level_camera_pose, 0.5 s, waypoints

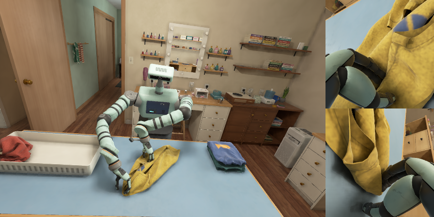R -130 700 511, -9 94 -33, 96 0 -27, 31, tips 13 17 104, 17 61 105, 3 61 105. L -27 682 723, -11 99 8, -79 -14 60, 26, tips 13 -20 104, 18 -59 105, 3 -59 105. Base. Camera 1514, 5 41 91, 99 -11 0
R468675378491594467596500473031t500500500i500500500m500500500 L493671431489599508421486560026t500500500i500500500m500500500 B500500500

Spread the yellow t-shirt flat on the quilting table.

R467675378491594467596500473015t501514497i500490498m500494498 L493671431489599508421486560000t503471491i499519494m500511497
